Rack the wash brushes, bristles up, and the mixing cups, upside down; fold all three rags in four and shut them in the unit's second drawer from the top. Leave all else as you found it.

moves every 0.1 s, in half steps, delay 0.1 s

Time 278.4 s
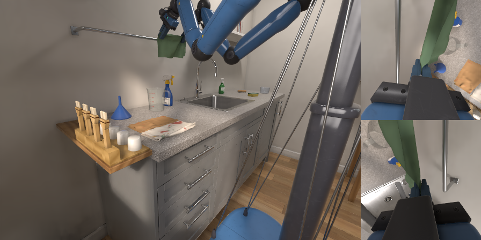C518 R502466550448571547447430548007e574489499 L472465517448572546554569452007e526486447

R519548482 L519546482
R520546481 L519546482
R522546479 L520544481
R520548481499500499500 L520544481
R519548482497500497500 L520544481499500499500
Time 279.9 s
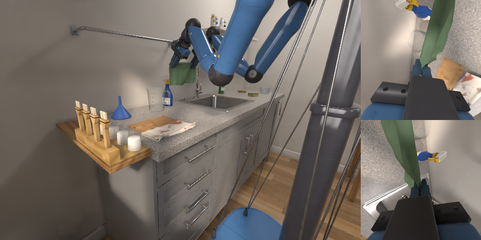C518 R519506535454579541442438553007e599512482 L489505502454579541559561447007e542510422

R520546481496500496500 L522546482494500494500
R520546481496500496500 L522548479494500494500
R520548481494500494500 L522548479494500494500
R517548481494500494500 L520546481494500494500
R517546483494500494500 L519546482494500494500
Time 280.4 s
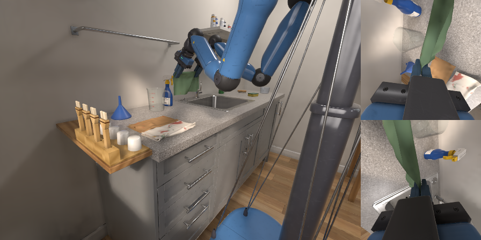C518 R524520530458583537439444556007e608516477 L495518497459583537562555445007e546514415

R517544483493500493500 L520546484494500494500
R517542483493500493500 L519544485494500494500
R516540485494500494500 L516542485493500493500
R517542486493500493500 L514540486493500493500
R517542486493500493500 L514540486493500493500
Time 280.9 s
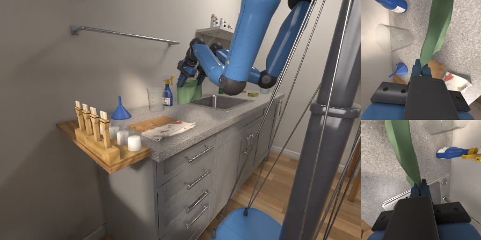C518 R529532526463587533436451559007e614518474 L500531493463587532565548442007e549517408

R516540488495500491500 L516540488495500491500
R514540486495500491500 L516540488495500491500
R514540486493500493500 L514542486493500493500
R514538486493500493500 L514538486493500493500
R512530489494500494500 L512528489494500494500
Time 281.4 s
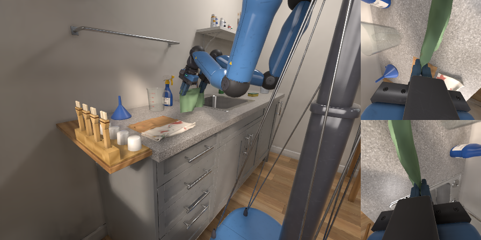C518 R534545522470592527432460562007e618519471 L504544489471592526569539439007e551518404

R507518493496500496500 L507518493
R504508496 L504508496499500499500
L501502499
hold
hold
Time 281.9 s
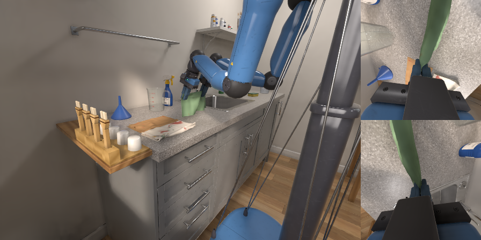C518 R535548520473593525431463563007e619519471 L506547487473593524570536438007e552518403

hold
hold
hold
hold
R504504499501500501500 L503504497
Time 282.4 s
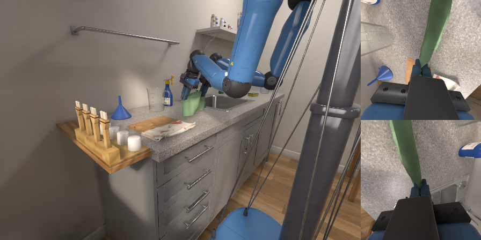C518 R535548520473593525431463562007e619519471 L506547488473593524570536438007e552518403

R507510496503500503500 L504510496501500501500
R510516490503500503500 L509516492504502504500
R514520486504500504500 L514520486504502504500
R517518483506500506500 L517520483504500504500
R517516481504500504500 L517516483506500506500
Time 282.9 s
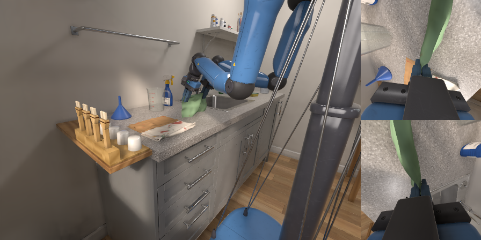C518 R537552519471592527432460562007e624520468 L508551486471592526568539438007e554519399

R519516482504500504500 L519516482504500504500
R522516482503500506500 L520516481504500504500
R520514484503500506500 L520514481504500504500
R517514483504500504500 L522514482504500504500
R519514482504500504500 L520514481504500504500
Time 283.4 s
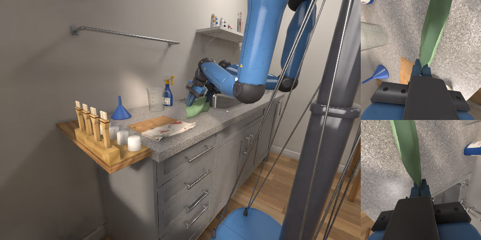C518 R543556514466589530434455560007e634520463 L513555481467589530567545440007e558520389

R520516481504500504500 L519514479504500504500
R520516481504500504500 L520516481503500503500
R520516481504498504500 L519516482503500503500
R522516482504500504500 L519518482504500504500
R520518484503500503500 L519518482504500504500
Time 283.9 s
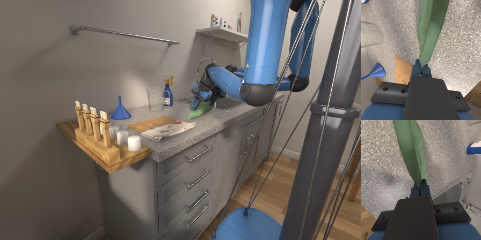C518 R548560509462586533436450558007e644519459 L519559476463587533565549442007e561520380

R517520483503500503500 L519518482504500504500
R516518482504500504500 L519518482504500504500
R519518482504500504500 L517516481504500504500
R520518481504500504500 L519516482504500504500
R520516481504500504500 L519516482504500504500
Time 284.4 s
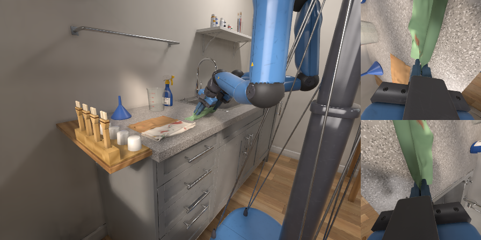C518 R554566504459583537438445556007e655517456 L524565470459584536562555444007e562519369

R520514481504500504500 L520516481504500504500
R522512482506500506500 L522514479504500504500
R519512482504500507500 L520512481504500504500
R516508485 L516510485504500504500
R512506489501500501500 L510506490
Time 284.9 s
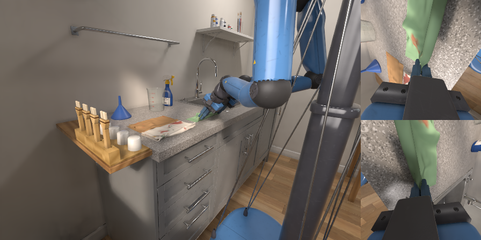C518 R559570499455580540441440554007e663515456 L529568466456581539560559446007e561518363

R504502496 L504502496
hold
hold
hold
hold
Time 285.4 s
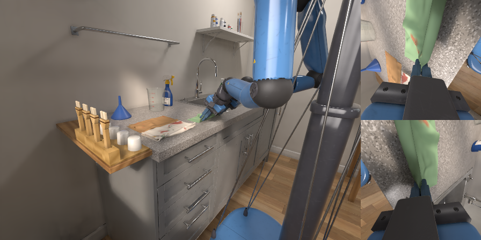C518 R561570498455579540441439554007e665514456 L531569464455580540559560447007e560517361

hold
hold
R500500500501500501517 L500500500500500500517
hold
hold
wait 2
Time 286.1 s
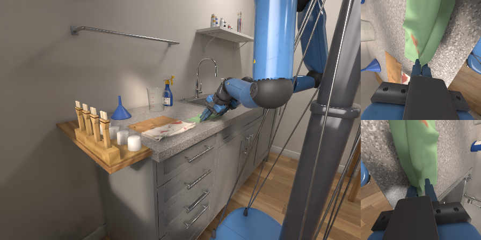C518 R561570498454579541442439553024e665514456 L531569464455580540559560447017e560517361

hold
R503496497 L503496497
R506490494 L506490494
R510478490 L510478490
R516464488 L512466486499500499500
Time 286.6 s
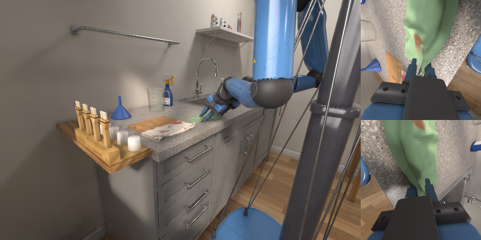C518 R561569497454579541442439553024e666514457 L531568464455580540559560447024e560517360

R519454491500500500506 L505458487496500496500
R517448498501500501500 L492452491493498490500
R514448506503500503516 L476454495489494486504
R512450513503500503500 L462460500488492484500
R508458514 L453472500491486484500
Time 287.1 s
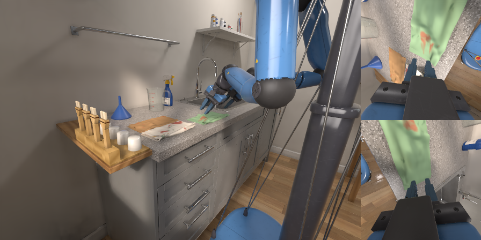C518 R566556496453578542443437552037e673511455 L529556461461586534566552445024e563518364

R504472510503500500500 L452484499493476484500
R501484507 L452494496498470486504
L453502495499468487500
R500498503 L453506495499468487500
L455506496499466490500
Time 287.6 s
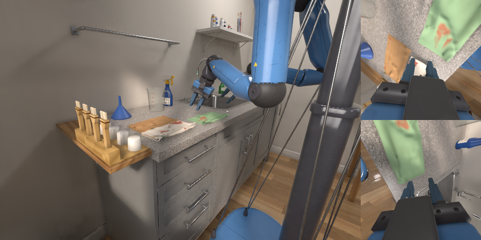C518 R567550498453577543443436551040e672511454 L516553460468592522584539462032e563520376

L453508497499466490506
L453506497500466489500
L453504497500466489503
L456506497500466489500
L458506496500466489503
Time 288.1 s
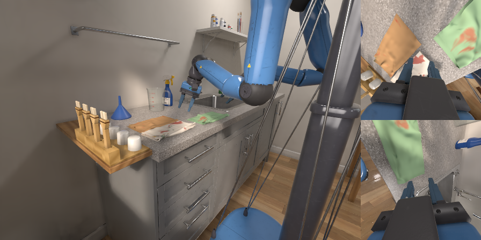C518 R567550499453577543443436551040e672511454 L503555459472595512595529492041e559520386

L456504497500466489500
L456504497500466489503
L456504497500466489500
L456504497500466489503
L456506497500466489500
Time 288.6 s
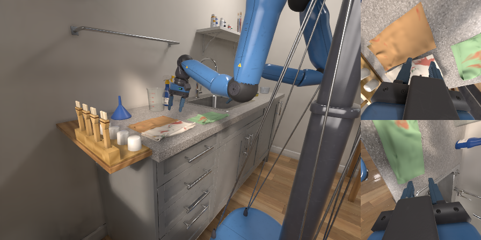C518 R567550499453577543443436551040e672511454 L492557458480598505596518521047e552520394

L455506496500466489503
L455506496500468489500
L456506497500468489503
L456504497500466489500
L456504497500466489503
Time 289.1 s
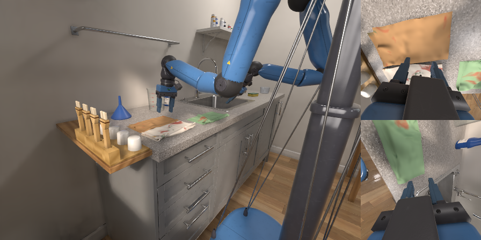C518 R567550499453577543443436551040e672511454 L480559457490600501586508551056e542517402

L456506497500466489500
L463506499499470490500
L473502501499478493500
L483500500500488497500
L494498500501496499500
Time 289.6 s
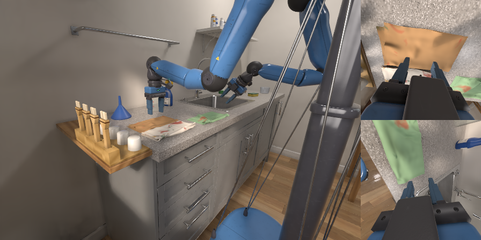C518 R567550499453577543443436551040e672511454 L469560456501600499567500574059e531513408

L500498500500500500505
L501500499500500500500
hold
L500500500500500500497
hold
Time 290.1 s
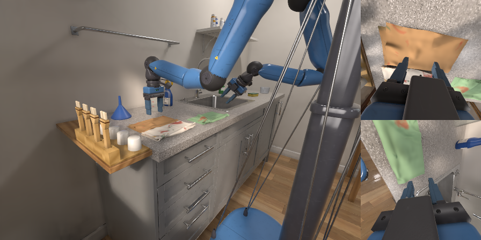C518 R567550499453577543443436551040e672511454 L469560456501600500567499575064e531512408

hold
hold
L501506501
L500512503
L497520503
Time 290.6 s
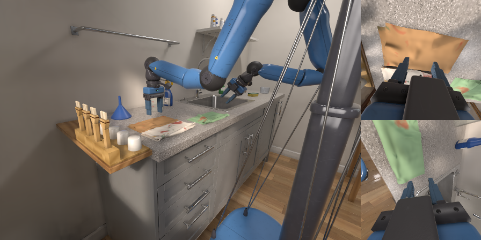C518 R567550499453577543443436551040e672511454 L469561456501600500567500575061e531512408

L494526503
L494528500500500500504
L496526501
L499524501
L500520500
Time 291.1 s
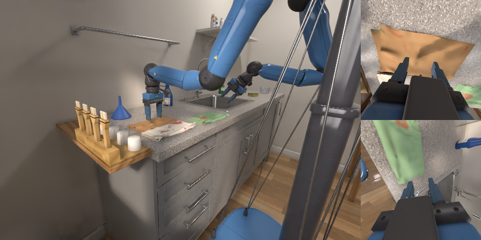C518 R567550499453577543443436551040e672511454 L468569457501600499567500575061e530512408

L500516500501500501504
L500512500
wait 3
L500500500500500500503
hold
hold
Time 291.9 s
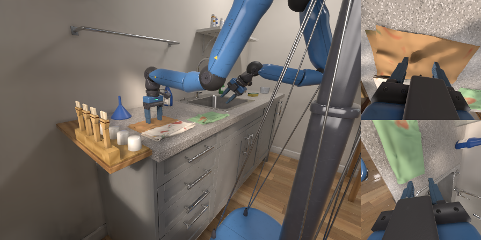C518 R567550499453577543443436551040e672511454 L468572457501600500567500575065e530512408

hold
L500502500500500500494
L500504500
L500506500
L500506500500500500504
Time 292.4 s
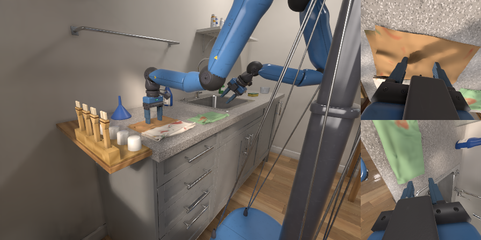C518 R567550499453577543443436551040e672511454 L467572457501600500567500575068e530512408

L501506499
L500506500500500500493
L500504500
hold
L500502500500500500504
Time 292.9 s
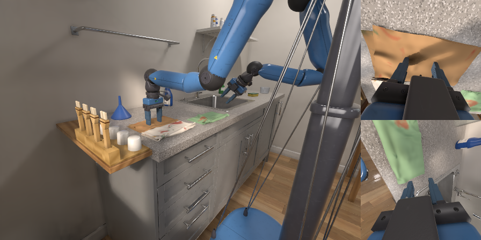C518 R567550499453577543443436551040e672511454 L467574457501600500567500575061e530512408

L501504499
L501506499
L500508500500500500493
hold
hold
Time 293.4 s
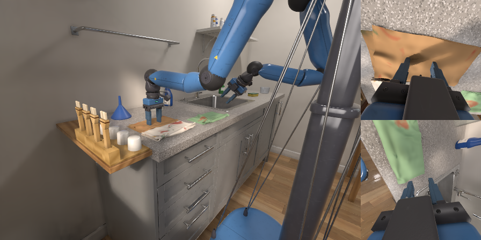C518 R567550498452577543443436551040e672511454 L468574457500600500567500575056e530512408

hold
hold
L501506499
L501506499500500500493
hold
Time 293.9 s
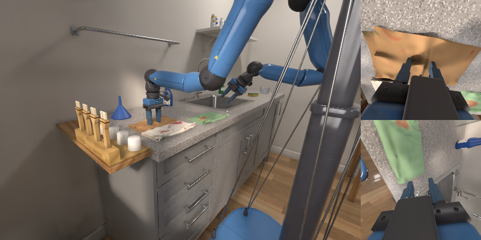C518 R567550499453577543443436551040e672511454 L468574457500600500567500575041e530512408

L501508499
hold
L501508499499500499493
hold
hold
hold
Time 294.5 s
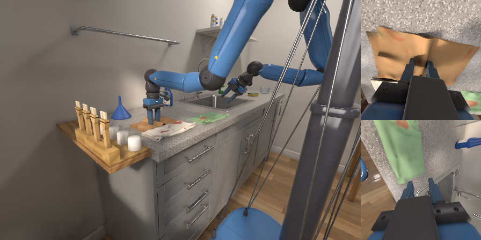C518 R567550499453577543443436551040e672511454 L468574457501600500567500575034e530512408

L500506500500500500493
hold
L501508499
hold
L501508499499500499493
hold
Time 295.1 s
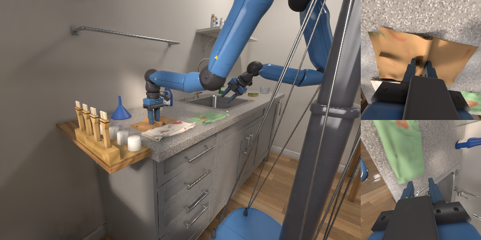C518 R567550498453577543443436551040e672511454 L468574457501600500567500575021e530512408

L499508499500500500492
hold
L501506499500500500495
hold
L501508499499500499495
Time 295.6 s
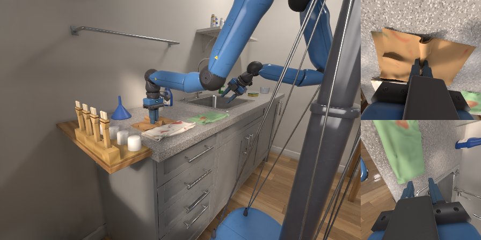C518 R567550499453577543443436551040e672511454 L467574457500600500567500575011e530512408

L501508499499500499495
hold
hold
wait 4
L499498499500500500500
L500492497
